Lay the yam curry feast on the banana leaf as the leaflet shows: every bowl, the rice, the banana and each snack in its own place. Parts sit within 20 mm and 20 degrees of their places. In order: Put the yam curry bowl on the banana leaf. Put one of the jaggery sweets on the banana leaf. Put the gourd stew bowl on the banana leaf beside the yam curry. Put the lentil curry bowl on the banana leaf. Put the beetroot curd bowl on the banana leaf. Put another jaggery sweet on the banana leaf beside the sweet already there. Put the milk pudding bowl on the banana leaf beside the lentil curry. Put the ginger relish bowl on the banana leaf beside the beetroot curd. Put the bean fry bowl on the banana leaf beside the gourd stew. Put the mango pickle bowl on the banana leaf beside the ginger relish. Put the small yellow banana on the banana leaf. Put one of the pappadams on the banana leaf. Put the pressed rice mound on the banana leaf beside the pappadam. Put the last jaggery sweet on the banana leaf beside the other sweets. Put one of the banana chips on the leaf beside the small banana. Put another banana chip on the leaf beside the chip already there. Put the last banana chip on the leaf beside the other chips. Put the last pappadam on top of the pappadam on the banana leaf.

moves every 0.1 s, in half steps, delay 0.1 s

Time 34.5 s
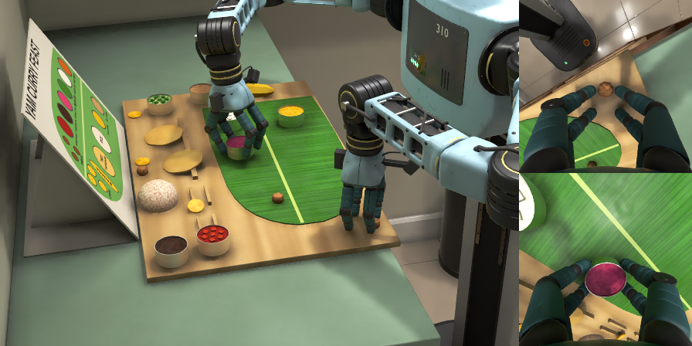C530 R485698616513599491582484445041t519471631i519529631m481528631r481472631e500643694 L538702555500600500468500405018t519517632i519482632m481484632r481518632e584651495

R491430531500498500500t500493500i500508500r500493500 L503502499t500500499i500501499m500505499
R478444567500490500500t500494500i500507500m500507500r500493500e521478544 L503492499t500494498i500507497m500504498r500496498
R465472601501478498500r500496500e531488560 L499480502t500491497i500512496m500509497r500494497
R457494626500466500500i500502500e540496571 L480462508t500488496i500517494m500512495r500490495
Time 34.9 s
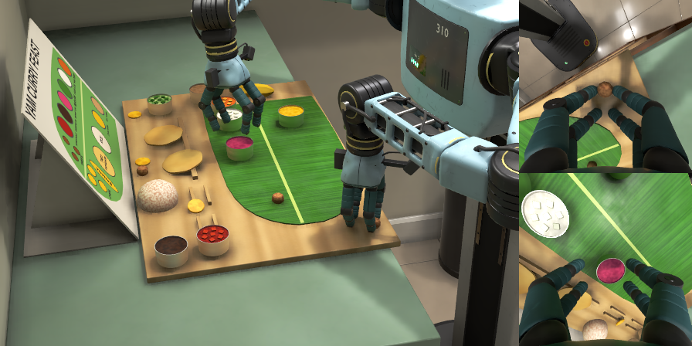C530 R481688625513599491585484449056t519464631i519536631m481536631r481464631e503640701 L538701555500600500468500405017t519516632i519482632m481490630r481511630e584651495

R455502636502456501500 L457454519
R454504638502452501500 L428464529m500506497
R452504637503450499500 L409482535e413488544
R455506636503450499500 L396496538e412494552
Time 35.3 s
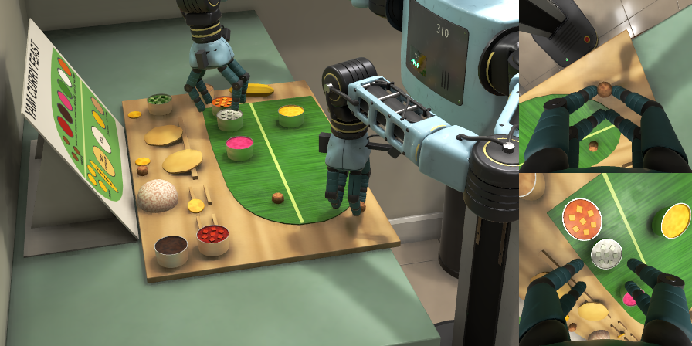C530 R473689649515599495595484474057t519463631i519537631m481537631r481463631e511641713 L528695559501600500468500405016t519515631i519482632m481494628r481507629e574649499

R456506634502450501500 L393500540
R458504629502450501500 L391500540
R461504619502450501500 L393502540
R470502597502456501500 L391502540
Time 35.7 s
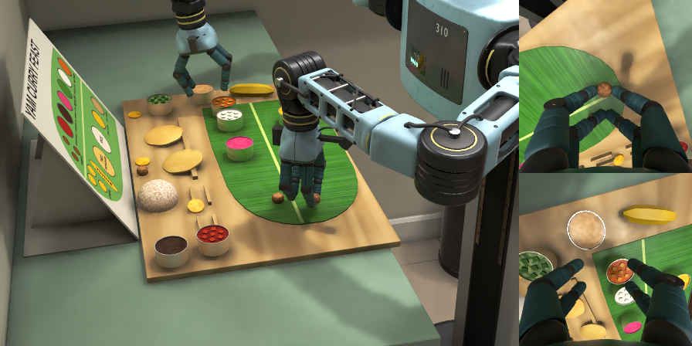C530 R465690671516599499599484503057t519463631i519537631m481537631r481463631e517641719 L509695566501600500468500405016t519515631i519482632m481494628r481507629e559649510

R479502570502464501500 L395504537
R488500541504476502500 L411504531
L435506523
L464504513
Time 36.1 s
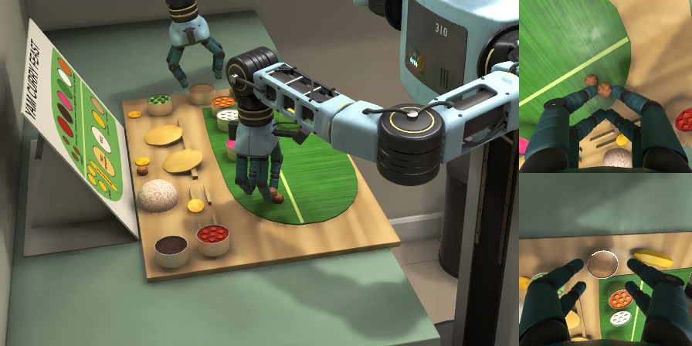C530 R462690681516599502597484519057t519463631i519537631m481537631r481463631e519641721 L492696572502600500468500405016t519515631i519482632m481494628r481507629e549648522

hold
L498500499
hold
hold
